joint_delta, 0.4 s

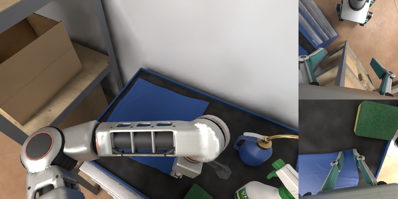R joints 92 -13 83 120 41 132 -31, 373 -530 23, 10 13 -99, -82 57 -1, 32. L joints 123 9 -88 92 -98 117 -134, 418 -17 216, 0 0 -100, 0 100 0, 144. Torso joints 285. Camera 205 -431 659, 58 -10 -81, -24 -97 -5

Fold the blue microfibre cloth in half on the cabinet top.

R497502503496499500501490 L500499500498500500499500
